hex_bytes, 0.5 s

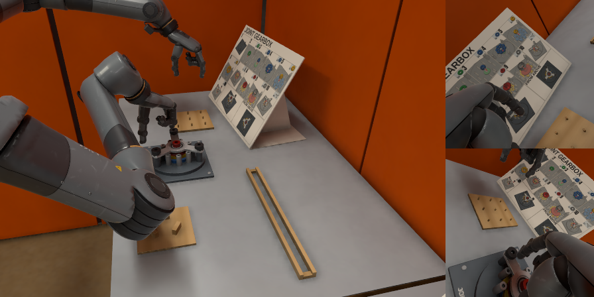R -170 461 848, 1 100 -1, 69 0 72, 61, tips 16 -6 123, 28 99 125, 6 44 75, -13 40 66. L -108 396 1132, 0 100 0, -100 0 8, 45, tips 16 -4 124, 27 -88 125, 6 -44 75, -13 -41 67. Base. Camera 559, 0 52 85, 100 0 0

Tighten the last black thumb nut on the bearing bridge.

85C9127EB7FF7F61BF5E38008008008008008008008008008008008007FA8017F8800800800879800800800800800800800800800800800800800800800
